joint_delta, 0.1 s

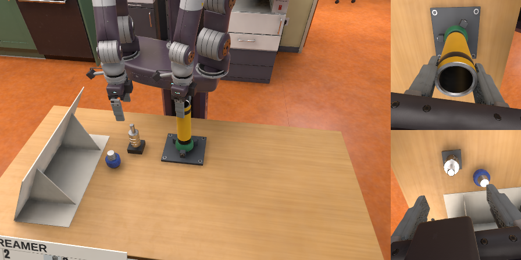R joints -24 -8 44 107 0 36 -81, 326 -69 233, 0 0 -100, 97 26 0, 94. L joints -14 -8 28 135 0 24 102, 262 138 228, 0 0 -100, -100 4 0, 54. Torso joints 727. Base. Camera 978 395 893, -67 -20 -71, -29 96 1

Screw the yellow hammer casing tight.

L498501500501494497232490 B500500500
